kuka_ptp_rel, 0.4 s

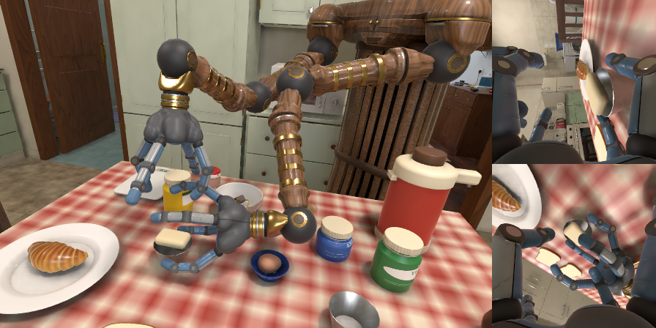R joints -13 65 -22 52 26 -100 -102, 883 116 177, 16 19 -97, -70 71 2, 95, tips 0 -57 179, 146 0 158, 0 57 179, -146 0 158. L joints -31 82 127 88 -2 -93 -83, 892 145 100, 80 -59 -11, -48 -52 -70, 143, tips 0 82 179, 81 0 179, 0 -81 179, -81 0 179. Torso joints 258. Camera 1052 665 493, -51 -76 -40, -84 54 6

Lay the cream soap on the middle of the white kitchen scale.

R: PTP_REL {A1 -0.51, A2 -0.66, A3 -0.24, A4 -1.74, A5 -0.28, A6 2.31, A7 -0.26}
R: GRIP(95.0)
L: PTP_REL {A1 0.18, A2 -0.58, A3 0.14, A4 -0.63, A5 0.34, A6 0.15, A7 -0.18}
L: GRIP(115.5)
L: SET_thumb({thumb_x 0.0, thumb_y -11.7, thumb_z 0.0})
L: SET_index({index_x -15.9, index_y 0.0, index_z 0.0})
L: SET_middle({middle_x 0.0, middle_y 15.9, middle_z 0.0})
L: SET_ring({ring_x 15.9, ring_y 0.0, ring_z 0.0})
